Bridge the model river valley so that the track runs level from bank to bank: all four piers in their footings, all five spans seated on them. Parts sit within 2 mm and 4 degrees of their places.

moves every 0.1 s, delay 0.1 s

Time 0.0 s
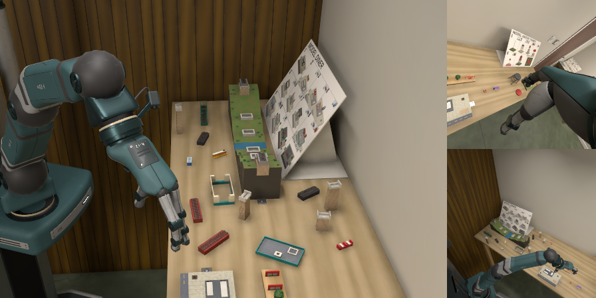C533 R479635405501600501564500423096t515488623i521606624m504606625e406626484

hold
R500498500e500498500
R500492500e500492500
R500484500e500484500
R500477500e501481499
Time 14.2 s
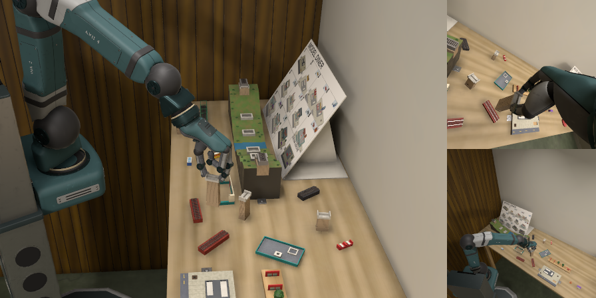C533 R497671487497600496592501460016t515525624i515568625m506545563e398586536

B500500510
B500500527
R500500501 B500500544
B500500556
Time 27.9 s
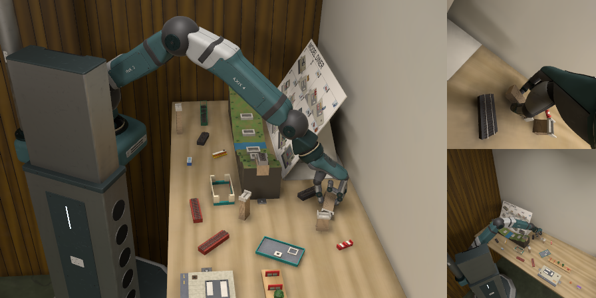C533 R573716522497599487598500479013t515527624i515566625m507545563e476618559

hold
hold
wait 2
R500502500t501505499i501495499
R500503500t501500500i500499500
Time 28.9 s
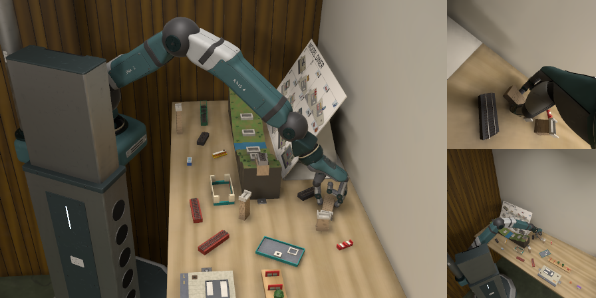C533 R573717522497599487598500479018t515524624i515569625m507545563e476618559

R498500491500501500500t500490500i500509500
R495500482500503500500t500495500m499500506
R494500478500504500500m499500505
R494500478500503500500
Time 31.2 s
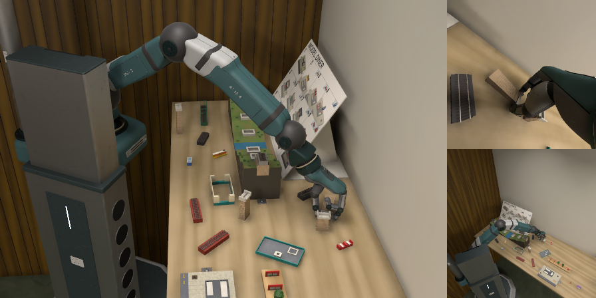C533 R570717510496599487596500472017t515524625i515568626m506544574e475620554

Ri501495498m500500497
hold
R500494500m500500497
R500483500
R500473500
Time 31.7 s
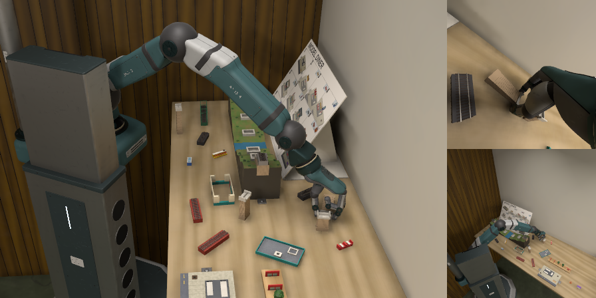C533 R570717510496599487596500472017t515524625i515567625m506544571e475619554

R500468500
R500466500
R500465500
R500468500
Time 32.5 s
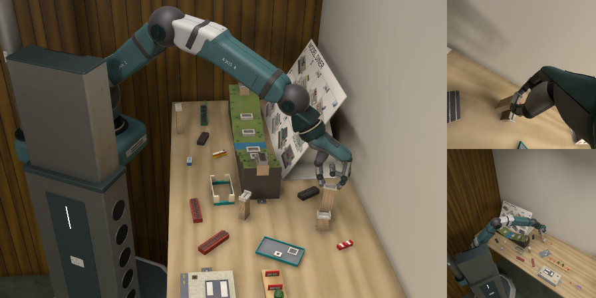C533 R570693510496599487596500472015t515526624i516566625m506544569e468611557

hold
hold
hold
R499487502t500508498i501492498
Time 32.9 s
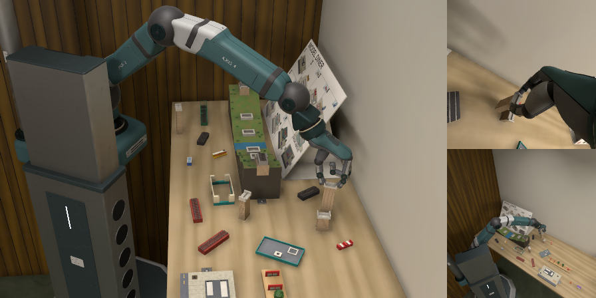C533 R570692510496599487596500472016t516525624i515568625m506544568e468611558

R498472505500499500500t500511498i501489498m500500497
R495462514500498500500
R491460524500497500500t501511498m500500497
R487467535500496500500i501489497m500501497
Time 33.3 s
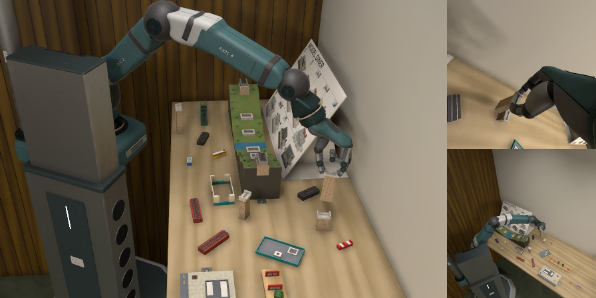C533 R568680514497599487597500474016t515525624i515567626m506544566e462604562

R484477544500494500500
R481488549500494500500
R478495551501494500500
R475499551501493500500
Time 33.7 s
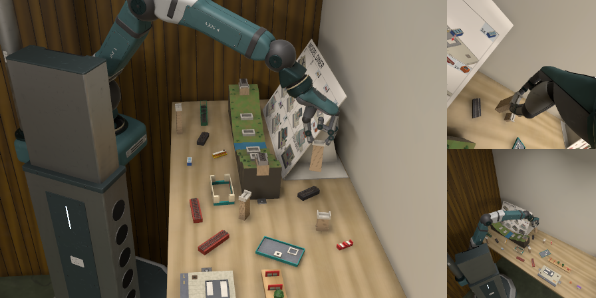C533 R562672530499599487598499482016t515525624i515567625m506545563e454597569

R472500551500493500500
R469500549500493500500
R468500547501493500500
R467501545501493500500
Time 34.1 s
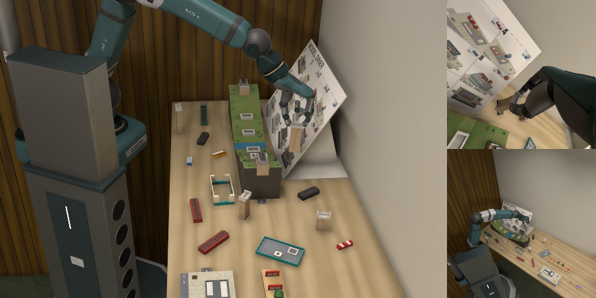C533 R550671551501599486600498492016t515525624i515567625m506545563e439590577

R466502543501493500500
R465506541501493500500
R466511538501493500500
R473521528501495501500
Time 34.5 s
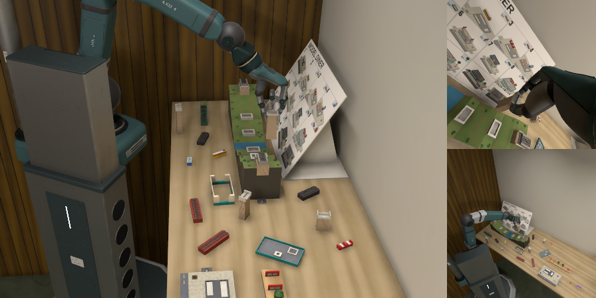C533 R534672568503599487600497502016t515525624i515567625m506545563e424586583

R482529517501497501500
R492529510
R497523505500499500500
R499514502
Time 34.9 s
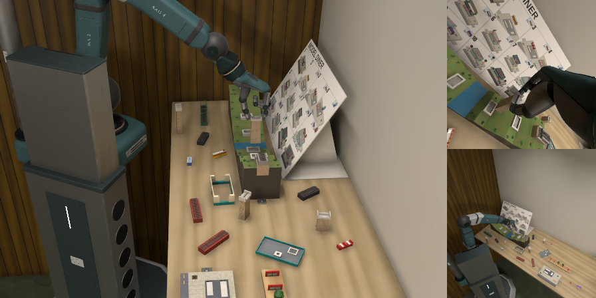C533 R526683576504599488600497507016t515525624i515567625m506545563e420586583

R500508501t500511497
R500503501
hold
hold
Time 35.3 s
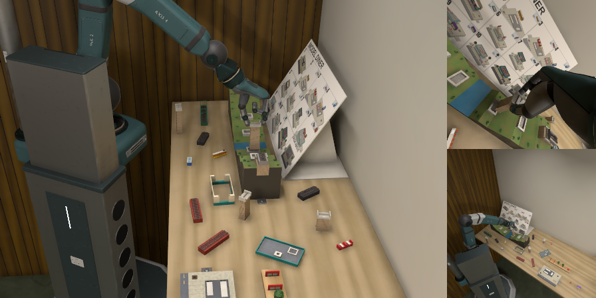C533 R526687576504599487600497508016t515525624i515567625m506545563e422586583

hold
hold
R500500501
R500502503501500501500
R499503504
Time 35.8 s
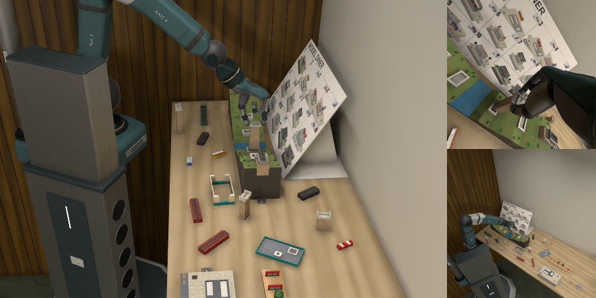C533 R525687577504599488600497508016t515525624i515567625m506545563e423586583

R499503503
R499503501
R499504499
R500505499500501500500
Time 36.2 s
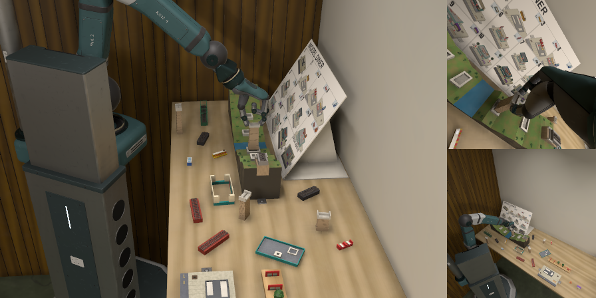C533 R525689578503599488600498508016t515525624i515567625m506545563e423586583

R500505499
R500505498
R500500500500500500500
R500499501
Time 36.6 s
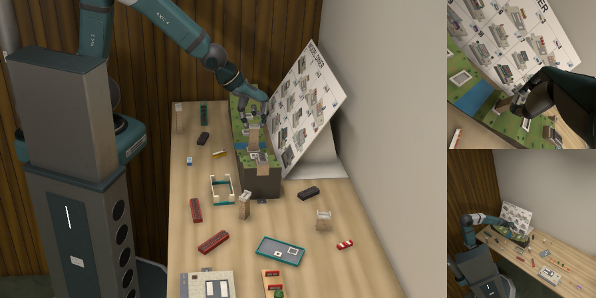C533 R525690577503599489600497507016t515525624i515566625m506545563e424586583

hold
hold
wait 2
R500498500
R500496500
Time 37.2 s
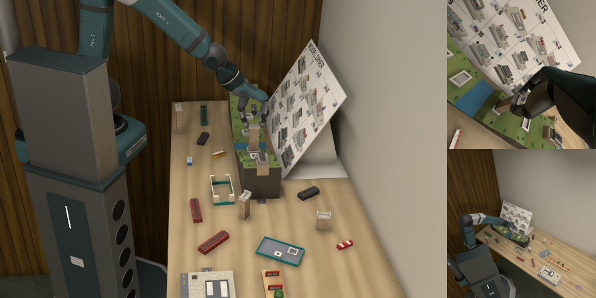C533 R525690578503599489600497507016t515525624i515567625m506545563e424586583

R500496501
hold
R501500501
hold
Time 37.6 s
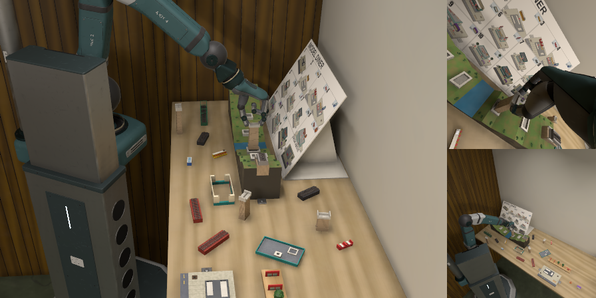C533 R525688578503599489600497507016t515525624i515567625m506545563e423586583

hold
hold
hold
R500500500501501500500
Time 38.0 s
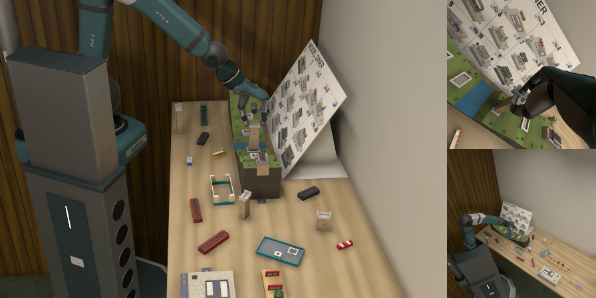C533 R525689578503599489600497507016t515525624i515567625m506545563e423586583

hold
R500501499
R500502499
R500503499
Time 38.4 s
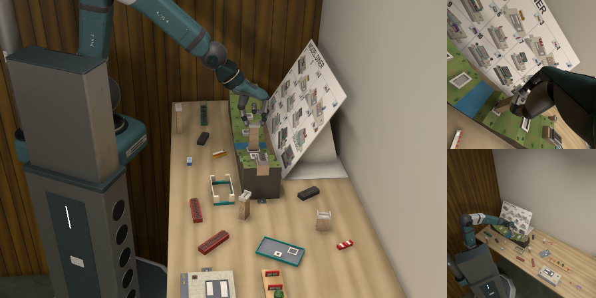C533 R525689578503599489600497506016t515525624i515567625m506545563e423586583

R500504500
R500505499500500500500
R500505498
R500504498
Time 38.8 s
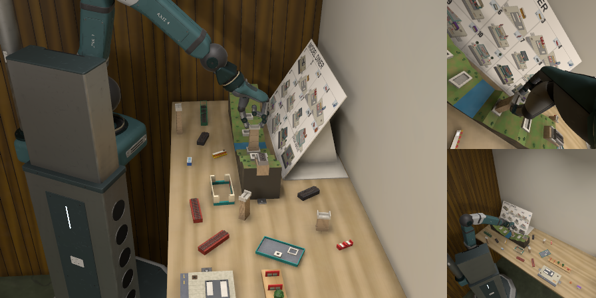C533 R525690578503599489600497506016t515525624i515567625m506545563e424586583

R500502499
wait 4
Rt500507499i501494499
R500499500t500501500i500499500
Rt500498500i500502500
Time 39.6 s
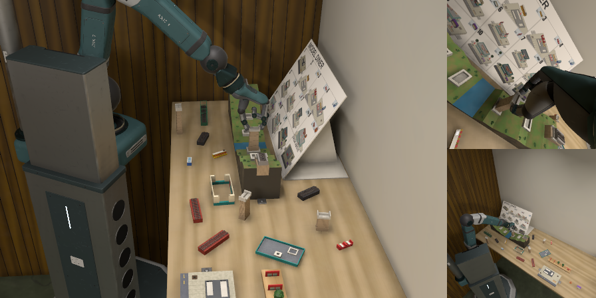C533 R525691577503599489600497506016t515525624i515567625m506545563e425586583

R500497499t500496500i500504500
R502488497500501500500t500492500i500509500m500500502
R504480492t500489500i500512500m500499505
R512484478499504500500t500493500i500509500m500500506
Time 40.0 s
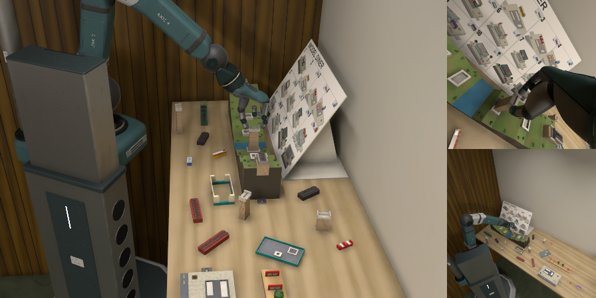C533 R526689577503599489600497505023t514520624i515572626m506545563e424586583

R521493462498506500500m500500506
R525499454498507501500m500500505
R525500453498507500500t501500500m500499505
R524499452498507500500
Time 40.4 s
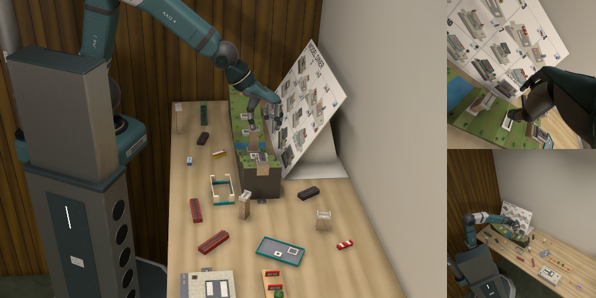C533 R534685563501599487600498498034t514513624i515580626m506544571e430587581

R524499451498506500500
R526499450498505500500
R526500450498505500500
R526500451498504500500
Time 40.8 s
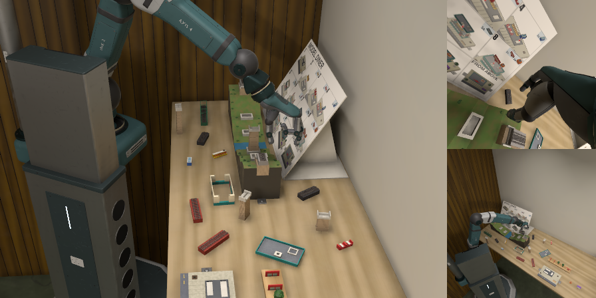C533 R545684543499599485599499488034t515513624i515580625m506544574e442591575

R525499451498504500500
R525500451498504500500
R525502452498503500500
R524509453498503500500
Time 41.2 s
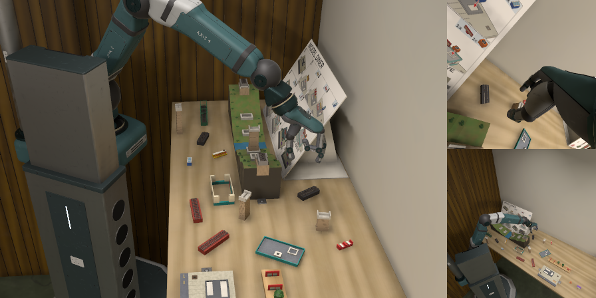C533 R556684523497598483598500482034t515513624i515580625m506544574e454598566

R520518455498503500500
R513528463498502500500
R508534474499502500500
R503531484
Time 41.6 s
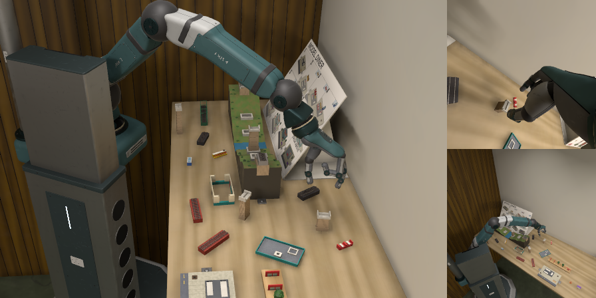C533 R565691505495598481598501478034t515513624i515580625m506544574e465609557

R500524492499501499500
R498513497
hold
hold
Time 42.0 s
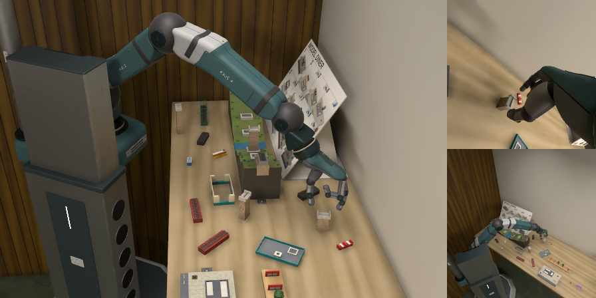C533 R566702501495598480597500476034t515513624i515580625m506544574e469613553

hold
R500500500
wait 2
R501508499t500503500i501497500
R501515498t500507499i501493499m500500498
R500516498t500502500i500497500m501500500
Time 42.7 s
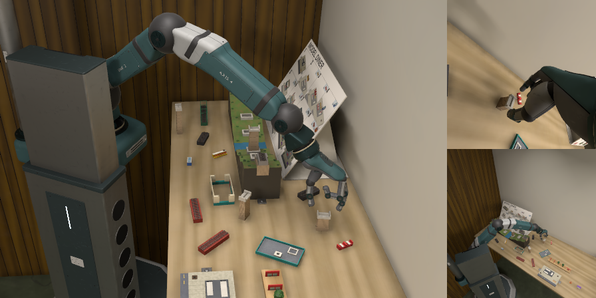C533 R566703500495598480597500476033t515514624i515580626m506544574e469614553

R499512498i500501500m500500501
Rm500500501
R500502500
hold
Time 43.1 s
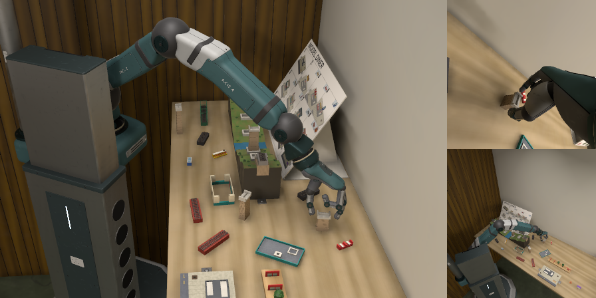C533 R566708500495598480597500476029t515516624i515578625m506544574e471616552

hold
hold
Rt500505500i500495500
hold
Rt500505500i500495500
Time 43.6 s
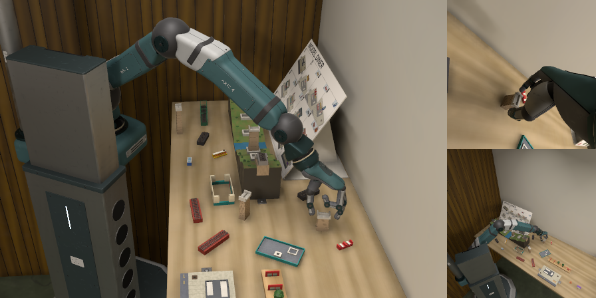C533 R566708500495598480597500476025t515519624i515575625m506544574e471616552

Rt500504500i500495500
Rt500504500i500495500
Rt500504500i500495500
Rt500504500i500495500
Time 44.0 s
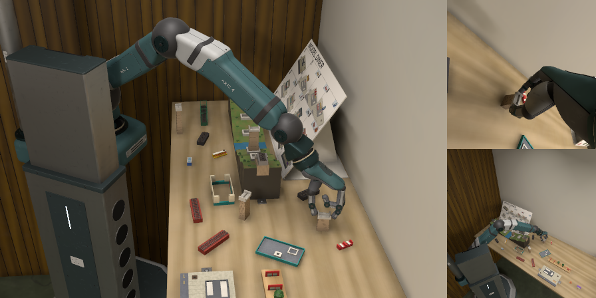C533 R566708500495598480597500476019t515523624i515570625m506544574e471616552

Rt500501500i500495500
Rt500503499i500497499
Rt500507498i500494498m500500498
R500499500t501511497i501491497m500500497
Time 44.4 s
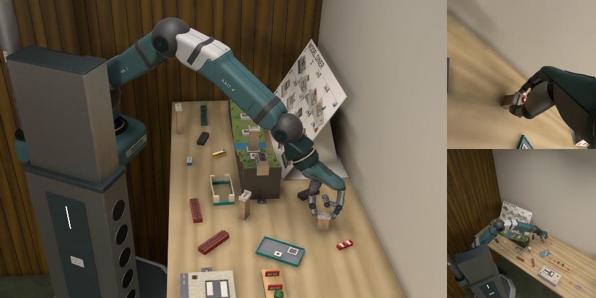C533 R566708500495598480597500476017t515524624i515568625m506544574e471616552

Rm500500497
R500492500i501490498m500500497
R500480500t500509498m500500497
R499466502m500500497
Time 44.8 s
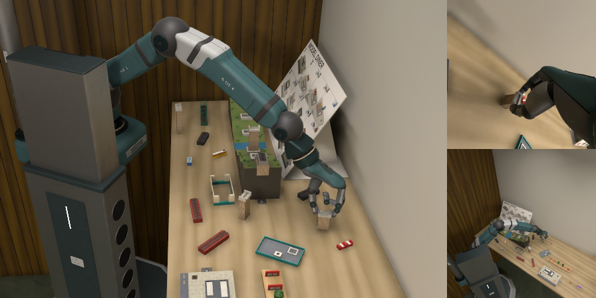C533 R566706500495598480597500476016t516525624i515568625m506544570e471616552

R497454504i502490498m500500497
R494450509500499501500
R488452516500498501500m500500497
R483458525500498500500
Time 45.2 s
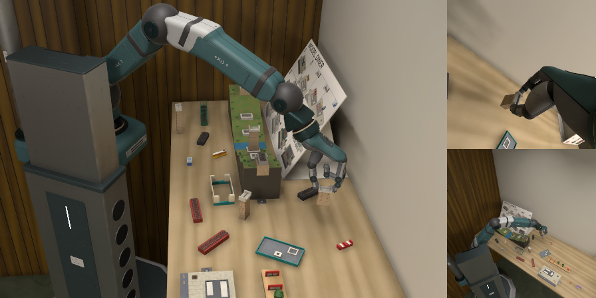C533 R564687502495598480597500477016t515525624i516568625m507544567e465609556

R478466533500497500500m500500497
R474476539501496500500
R472486542501496501500
R471494544501495501500m500501499
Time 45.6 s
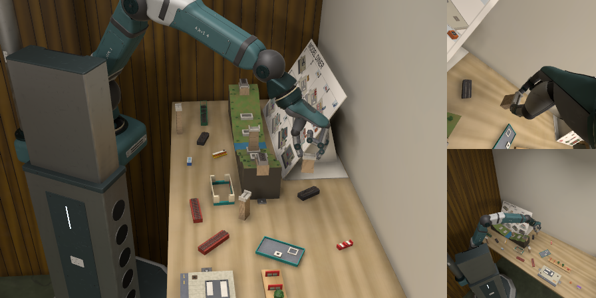C533 R554674517497598479598499482016t515525624i516568625m507544564e452597565

R470499544501495501500
R469501545501495500500
R469502546501494500500
R470504546501493501500
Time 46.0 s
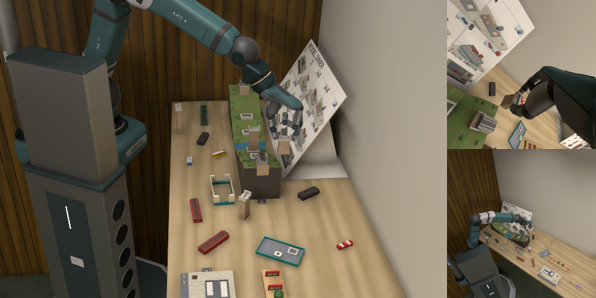C533 R540673535499598479599499489016t515525624i516568625m507545563e437589575

R472507545501493501500
R477515539501494501500
R483526528501496501500
R491530517501497501500
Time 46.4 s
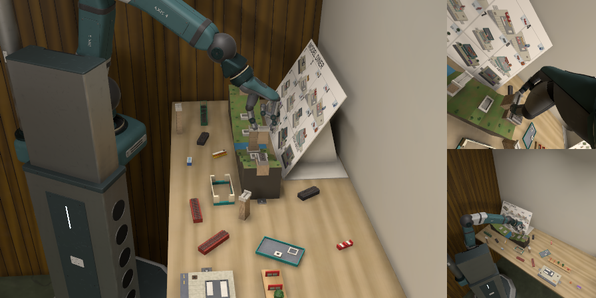C533 R529677552500598479600500499016t515525624i516568625m507545563e424586581

R497526508
R500517504
R501508502
R500504501
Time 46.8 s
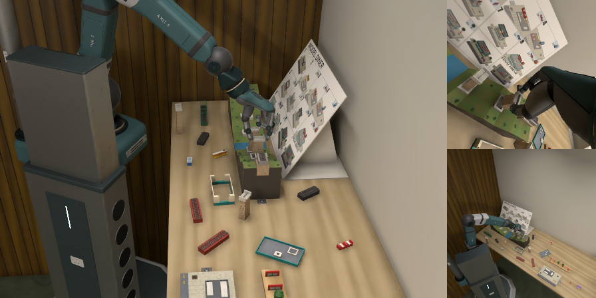C533 R527687555500598480600500500016t515525624i516568625m507545563e427587581

hold
R500500500
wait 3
R500501500500501499500
R499503499501503497500
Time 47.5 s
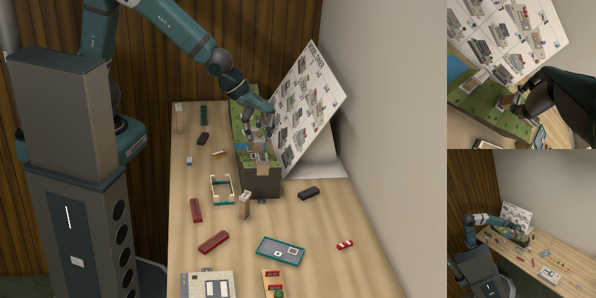C533 R527688555500598480600500500016t515525624i516568625m507545563e427587580

R499504498501503497500
R500504499
R501505500
R500505500
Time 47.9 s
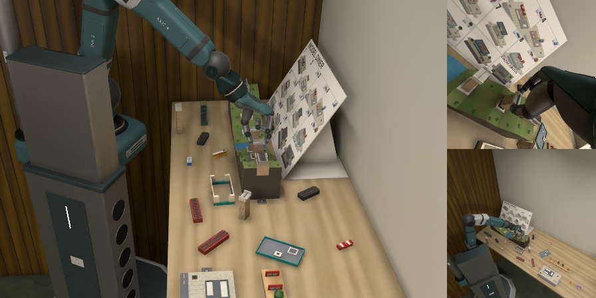C533 R527689555502598481600497497016t515525624i516568625m507545563e428587580

R500505501
R500506501
R500499499
R500498499
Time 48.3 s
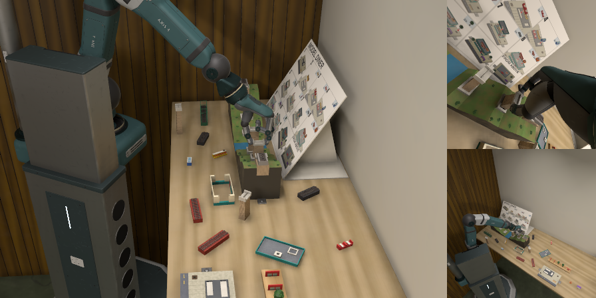C533 R527691555503598481600497498016t515525624i516567625m507545563e428587580

hold
hold
hold
hold
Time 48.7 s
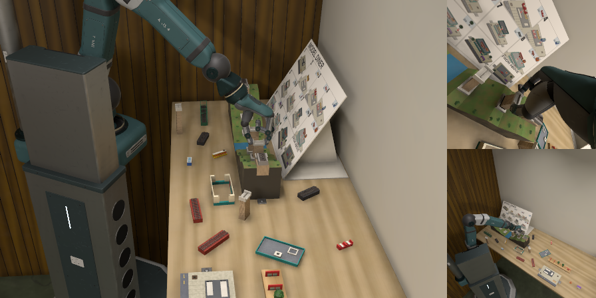C533 R527690555502598481600497497016t515525624i516567625m507545563e428587580

R500498500
R500496500
R500497500500500501500
R500499501
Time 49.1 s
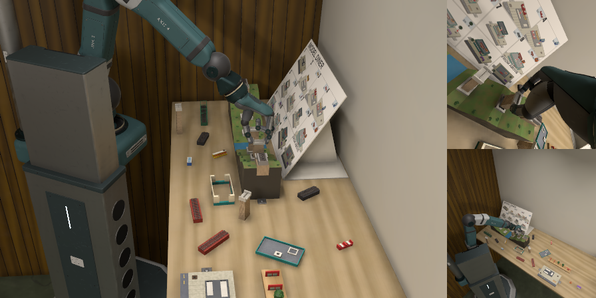C533 R527689555502598481600497497016t515525624i516567625m507545563e428587580

R500500501500499501500
R500500501
R500500500500500500500
hold
R500500500
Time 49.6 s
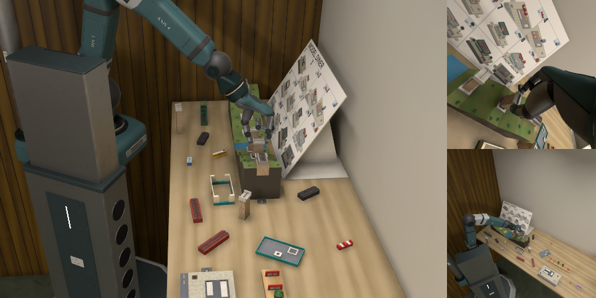C533 R527689555501598481600499498016t515525624i516567625m507545563e428587580

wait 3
R500501500t502509499
R499502500
R499502500
R499503500
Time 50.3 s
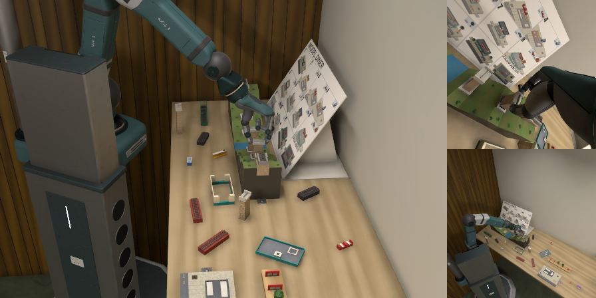C533 R527690555501598481600499498016t516525624i516567625m507545563e428587580

R500504500
R500505500
R500506501
R500504501
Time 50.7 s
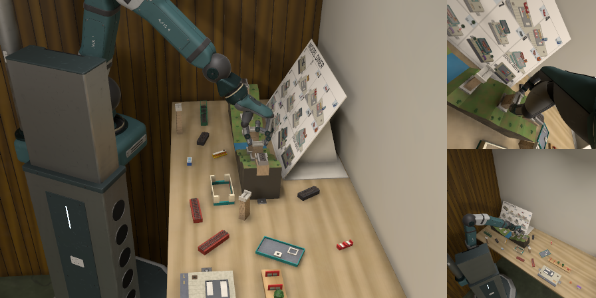C533 R527691555501598481600499498016t516525624i516567625m507545563e429587580

hold
R500501500
hold
hold
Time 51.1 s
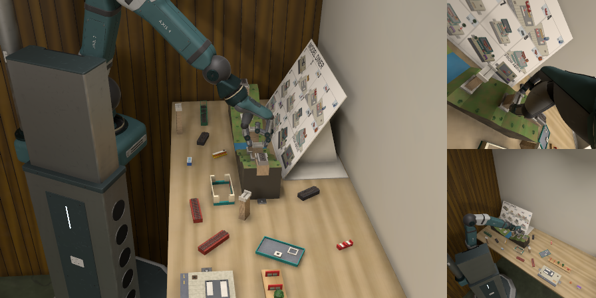C533 R527692555501598481600499498016t516525624i516567625m507545563e429587580

Rt500510498
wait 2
R500500500t500505499i500495499
R500499500t501500500i500499500
Rt500498500i500502500
R500497500t500496500i500504500
